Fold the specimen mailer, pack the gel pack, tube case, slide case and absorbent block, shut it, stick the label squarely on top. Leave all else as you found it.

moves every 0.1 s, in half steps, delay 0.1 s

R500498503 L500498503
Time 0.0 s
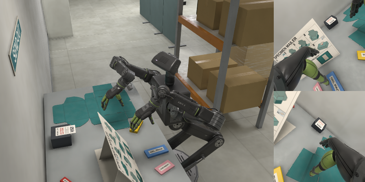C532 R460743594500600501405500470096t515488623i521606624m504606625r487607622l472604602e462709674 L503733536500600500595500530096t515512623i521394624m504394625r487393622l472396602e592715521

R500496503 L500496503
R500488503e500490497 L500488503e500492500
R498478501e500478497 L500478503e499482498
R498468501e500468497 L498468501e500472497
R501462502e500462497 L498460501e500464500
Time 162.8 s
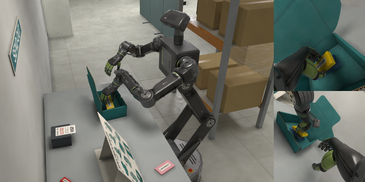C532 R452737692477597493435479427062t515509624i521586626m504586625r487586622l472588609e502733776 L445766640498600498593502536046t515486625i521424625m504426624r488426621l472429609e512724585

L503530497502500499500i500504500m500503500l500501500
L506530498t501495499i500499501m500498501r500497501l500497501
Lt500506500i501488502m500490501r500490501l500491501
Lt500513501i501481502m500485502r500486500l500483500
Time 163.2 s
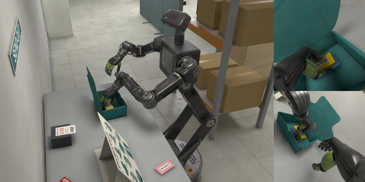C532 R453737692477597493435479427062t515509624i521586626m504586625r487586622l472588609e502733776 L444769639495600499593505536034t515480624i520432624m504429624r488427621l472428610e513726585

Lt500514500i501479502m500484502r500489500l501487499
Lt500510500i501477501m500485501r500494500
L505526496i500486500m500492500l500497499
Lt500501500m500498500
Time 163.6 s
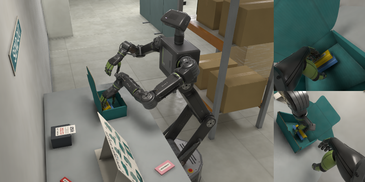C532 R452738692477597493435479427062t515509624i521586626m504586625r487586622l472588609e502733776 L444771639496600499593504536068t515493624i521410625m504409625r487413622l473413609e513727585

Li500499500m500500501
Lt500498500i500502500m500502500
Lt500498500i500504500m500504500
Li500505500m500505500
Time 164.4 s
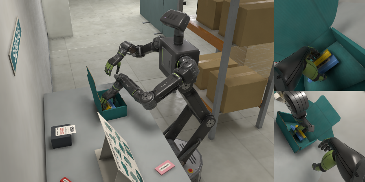C532 R452737692477597493435479427062t515509624i521586626m504586625r487586622l472588609e502733776 L444773639498600499593502536073t515496624i521408625m504408625r487411622l472409608e513727585

L511488501t500503500
L507480499i500501500m500499500
L504458499t500499500m500501500
L504438499e486468496
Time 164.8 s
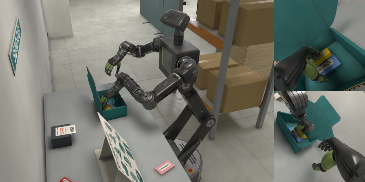C532 R452737692477597493435479427062t515509624i521586626m504586625r487586622l472588609e502733776 L446770640498600499593502536084t515503624i521404626m504404625r487404622l472404606e513727585

L506430500e485466497
L508428501e484466500
L508430501
L508434501
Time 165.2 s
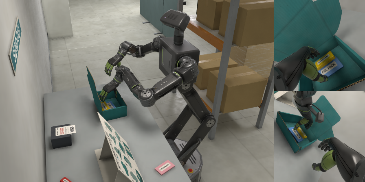C532 R452738692477597493435479427062t515509624i521586626m504586625r487586622l472588609e502733776 L447757640498600499593502536082t515502624i521405625m504405625r487404622l472404606e511720584

L507460499
L503484497
hold
hold
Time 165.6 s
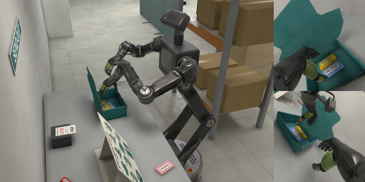C532 R452737692477597493435479427062t515509624i521586626m504586625r487586622l472588609e502732776 L448748640498600499593502536082t515502624i521405625m504405625r487404622l472404606e509717584

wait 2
L504498499
hold
L503500497
hold
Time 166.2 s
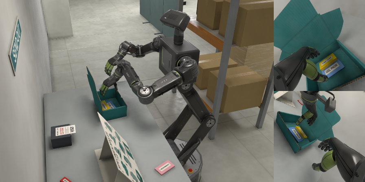C532 R452737692477597493435479427062t515509624i521586626m504586625r487586622l472588609e502733776 L448748640498600499593502536082t515502624i521405625m504405625r487404622l472404606e509717584

L503498497
L503500497498500501500t500495500i500505500m500505500r500504500l500505502
L497518497497496508500
L490540495493492516500t500490500i500510500m500510500r500509500l500509502
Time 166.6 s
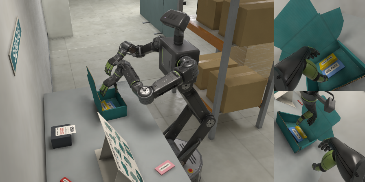C532 R452737692477597493435479427062t515509624i521586626m504586625r487586622l472588609e502733776 L448748640498600499593502536080t515501624i521406625m504406625r487405622l472405607e509717584

L486550493491492521500t500497500i500501500m500501500l500504501
L488550492493492519500t500491500i500504500m500502500r500507500l500504501
L489550493493492516500t500496500i500505500m500505500r500505500l500506500e508524506
L493552495495494512500t500496500i500505500m500505500r500505500l500506500e507520508
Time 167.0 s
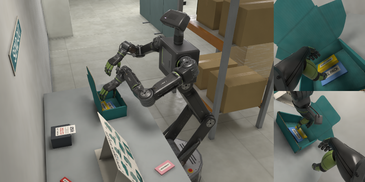C532 R452737692477597493435479427062t515509624i521586626m504586625r487586622l472588609e502733776 L444758639485599493590516541066t515493624i521412626m504411625r487414622l472412609e511722585

L497548497497496508500t500496500i500505500m500505500r500505500e508522506
L502544499t500501500i500501500m500501500e507520505
L502532499501500502500t500495500i500503500m500502500
L503522500t500498500i500503500m500504500
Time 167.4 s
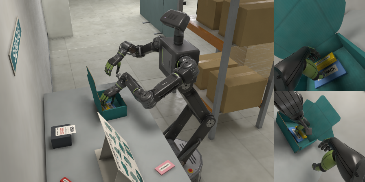C532 R452738692477597493435479427062t515509624i521586626m504586625r487586622l472588609e502733776 L443769638480597489587523543055t515488624i521418625m504417625r487420622l473418609e513727586

L504512499t500493500i500504500m500502500
Lt501485498i500508499m500505499
Lt500501500i500501500m500501500
Li500498500
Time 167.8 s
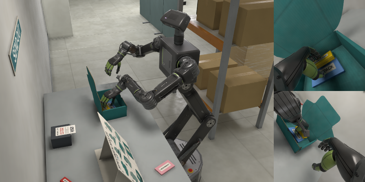C532 R452737692477597493435479427062t515509624i521586626m504586625r487586622l472588609e501733776 L443771638479597490587523543045t515482624i521423625m504420625r487420622l473418609e513728586

Lt500511501
L503504497500500497500t500511501m500499500
L505506496502500496500t500515501i500496500m500496500r500496500l500496500
L506506498502500493500t499516501i500496500l500497500
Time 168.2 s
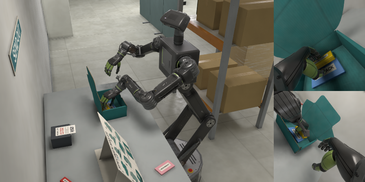C532 R452737692477597493435479427062t515509624i521586626m504586625r487586622l472588609e501733776 L443772638480597490587522543044t516480624i521421625m504421625r487420622l473418609e513728586

L510508499502500493500t499518500i500496500m500496500r500496500l500496500
L511508501502500493500t499521499i500495500m500495500r500495500
L513508502502502493500t499520499l500497500
L511508501500502494500t499522498i500494500m500494500r500494500l500495499
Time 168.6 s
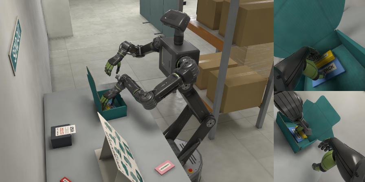C532 R452737692477597493435479427062t515509624i521586626m504586625r487586622l472588609e501733776 L443772638484598492588518544057t516489624i521416625m504416625r487415622l472413609e513728586

L513510500502500496500t499521497i500493500m500493500r500493500
L513510500502500496500t499519497i500493500m500493500r500494500l500496499
L510502499502500496500t499503500
L507500499t500490502l500498499
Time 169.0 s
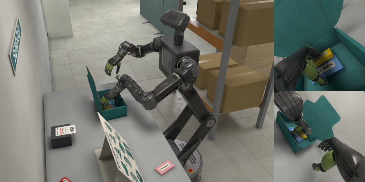C532 R452738692477597493435479427062t515509624i521586626m504586625r487586622l472588609e501733776 L445773638488599494589514543090t515513622i521408625m504407625r487407622l472408608e514728586

L504494499500500497500t500487503l500498499
L506468498502502496500t501490501
L506436498502502496500t500495501
L507420499502506493500m500501500e485460489
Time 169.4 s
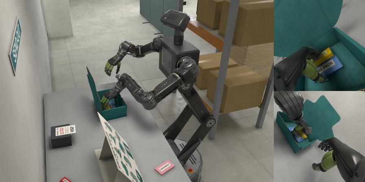C532 R452738692477597493435479427062t515509624i521586626m504586625r487586622l472588609e501733776 L446771638490599495590511543082t515502624i521406625m504406625r487406622l472406607e513728585

L510420499504508489500e485456489
L511422498505510488500e488458489
L511428501505510488500
L507454499503506492500
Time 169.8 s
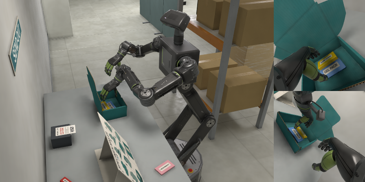C532 R452737692477597493435479427062t515509624i521586626m504586625r487586622l472588609e502733776 L448754639497600498592504538079t515500625i521406625m504406625r487406622l472405607e511719583

L504482499
hold
hold
L490524498495494512500
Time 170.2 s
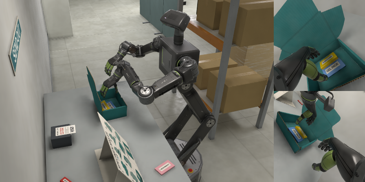C532 R452737692477597493435479427062t515509624i521586626m504586625r487586622l472588609e502733776 L449748639501600500593500536079t515500625i521406625m504406625r487406622l472405607e510716582

L478552495490490525500
L475564495489490528500
L476562494491490523500
L484562493496494514500e508526509
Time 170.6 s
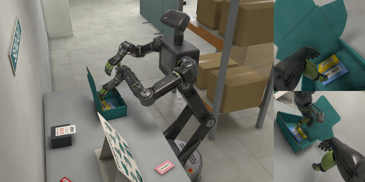C532 R452737692477597493435479427062t515509624i521586626m504586625r487586622l472588609e502733776 L444757638487599493590514541079t515500625i521406625m504406625r487406622l472405607e511721584

L489560493498498507500
L493548495
L499536498
L502518499
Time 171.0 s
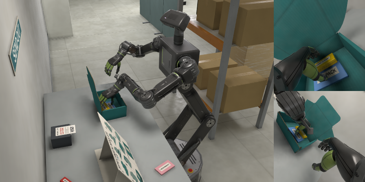C532 R452737692477597493435479427062t515509624i521586626m504586625r487586622l472588609e502733776 L440770637481598490588522543079t515500625i521406625m504407625r487406622l472405607e512727586

hold
Lt501500500m500499500
hold
hold
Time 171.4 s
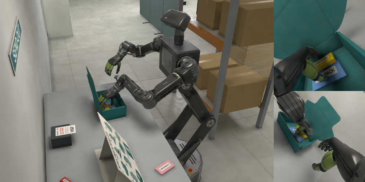C532 R452737692477597493435479427062t515509624i521586626m504586625r487586622l472588609e502733776 L440771637481598491588521543078t514500625i521406625m504407625r487406622l472405607e513727587

L505510496t502500500
Lt502504500i500497500m500495500r500496500l500497499
L506508495500500500500
L509508498t502508500i500495500m500491500r500494500l500496498
L511508498499498498500t501510499m499490499
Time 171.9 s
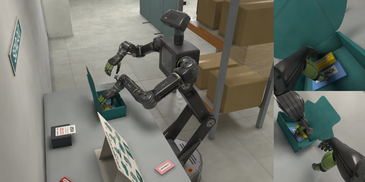C532 R452737692477597493435479427062t515509624i521586626m504586625r487586622l472588609e502733776 L440771637481598492588520543080t515499625i521403625m505406626r487403622l472402606e513727586

L513510500t501514498i500496500m499488499r500496500l500497498
L513510500500500497500t500514496i500497500m499488498r500496499l499495498
L513508500t500515495i500495499m499487498r500494499l499493497
L513504500499500498500t500511496m500490498l499494497
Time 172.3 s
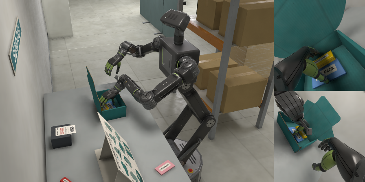C532 R452737692477597493435479427062t515509624i521586626m504586625r487586622l472588609e502733776 L442772637484598492588518543096t516510624i521397625m504395625r487397622l472400605e513728586

L510504499499500498500t500508497m500492499r500497500
L507502499
L507500499500500500500t499502499m500498500
Lt499500500m500499500
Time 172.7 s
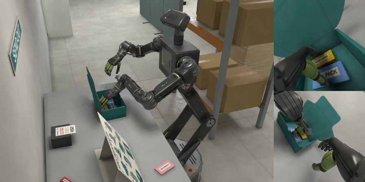C532 R452737692477597493435479427062t515509624i521586626m504586625r487586622l472588609e502733776 L443772637485598492588517543096t516518621i521395624m504388624r487393621l472396602e513728586

Lt499499500m500502500
Lt499497501m500505501
L504494499t499491503i500504501m500512501r500507500l500504502
L507456499500502497500t499485504i500511501m500516501r500513500l501509505e491476492
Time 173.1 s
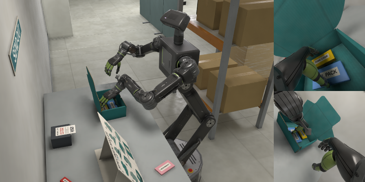C532 R452737692477597493435479427062t515509624i521586626m504586625r487586622l472588609e502733776 L444772638485599492588517543096t516517621i521395624m504391625r487393621l472396602e513728586

L513414500503506495500t499486503i500513501r500512500e486456483
L520396496507512486500i500504500m500505500r500505500l500506503
L528404487507518478500t500496500i500503500m500505500r500504500l500501501
L541426462503524485500t500496500i500502500l500502501
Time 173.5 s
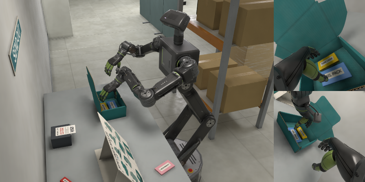C532 R452737692477597493435479427062t515509624i521586626m504586625r487586622l472588609e502733776 L447755637492600496592509538082t515502625i521406626m504405625r487406621l472405607e512721583

L553452433499526496500t500496500m500504500l500502501
L560470414497526503500t500501500i500499500m500500499
L562478410495526507500t500496500i500502500m500502500e584482401
L562482410494526508500t500498500i500501500m500501500e596478407
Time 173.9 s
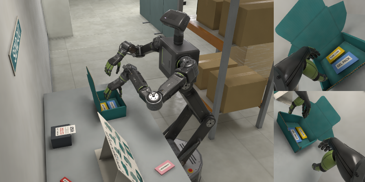C532 R452737692477597493435479427062t515509624i521586626m504586625r487586622l472588609e502733776 L458745623494600497598506520077t515500625i521408626m504408625r487409621l472407608e521716567

L562484413494526508500t500494500m500502500e609478415
L560484414494526508500t500501500i500499500m500499500
L559484412495524510500t500501500i500500499m500499500
L561484411495524510500
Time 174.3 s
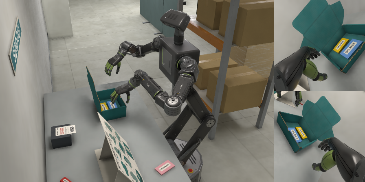C532 R452737692477597493435479427062t515509624i521586626m504586625r487586622l472588609e502732776 L471742604486599493599514500072t515496625i521409626m504409625r487409621l472407608e544711548

L559484412494524508500
L556484418494524508500
L548486430495520507500i500500501
L527490458498512504500
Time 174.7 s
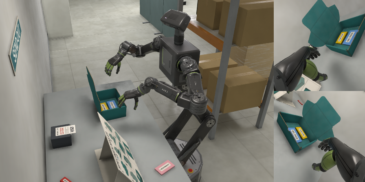C532 R452737692477597493435479427062t515509624i521586626m504586625r487586622l472588609e502732776 L483739585478597492596520481073t515497625i521410625m504409625r487409621l472407608e575702539

L508496485
L500500500500500500500
hold
hold
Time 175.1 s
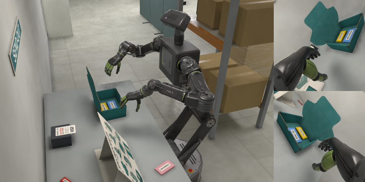C532 R452737692477597493435479427062t515509624i521586626m504586625r487586622l472588609e502732776 L485738581477597493595521478073t515497625i521410626m504409625r487409621l472407608e584698539

hold
hold
hold
L503498503
hold
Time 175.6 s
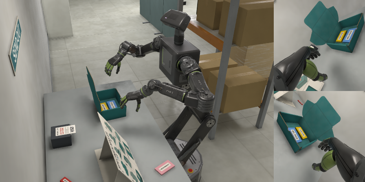C532 R452737692477597493435479427062t515509624i521586626m504586625r487586622l472588609e502732776 L485738581477597493595521478073t515497625i521410626m504409625r487409621l472407608e584698539

hold
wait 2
R500498500
R496496498500502497500 L501498502
R490494498499504496500e485492495
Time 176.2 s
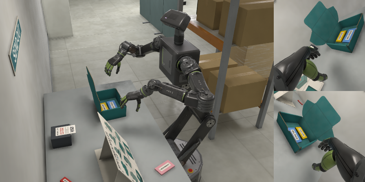C532 R452737692477597493435480427062t515509624i521586626m504586625r487586622l472588609e502732776 L485738582477597493595521478073t515497625i521410626m504409625r487409621l472407608e583698539

R486494496499504496500e482484497
R483492496500506494500e476482494
R480490496502508493500e472480489
R475486495501510492500e470474489
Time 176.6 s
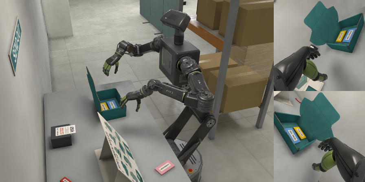C532 R448736691482598494431483430062t515509624i521586626m504586625r487586622l472588609e497730774 L485738582477597493595521478073t515497625i521410626m504409625r487409621l472407608e583699539

R470484496501512492500e467470489
R467482499501514492500e467466489
R466478500502516493500e467460489
R461474504503518492500e465454487
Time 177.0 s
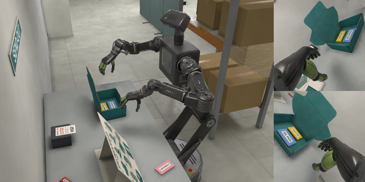C532 R442733690488599496424488436062t515509624i521586626m504586625r487586622l472588609e490724772 L485738582477597493595521478073t515497625i521410626m504409625r487409621l472407608e583699539

R460470508503520492500e467450489
R459466511502524493500e470446489
R459462517503526495500e474442491
R456456522503528495500e477438491
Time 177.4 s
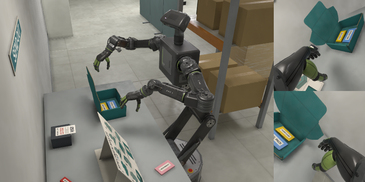C532 R433727692494600501414495450062t515509624i521586626m504586625r487586622l472588609e483713769 L485738582477597493595521478073t515497625i521410626m504409625r487409621l472407608e583699539

R458452528502530496500e483438496
R459450532502530499500e486438493
R460448537502532499500e489442493
R464446538500532500500e493442498
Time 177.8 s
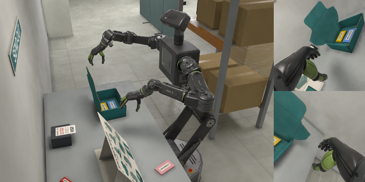C532 R423717698498600503405499470062t515509624i521586626m504586625r487586622l472588609e479699768 L485738582477597493595521478073t515497625i521410626m504409625r487409621l472407608e583698539

R468444543500532500500e500444500
R472442545498532501500e502444499
R477446544498530501500e504448499
R482450544500526503500e507458502
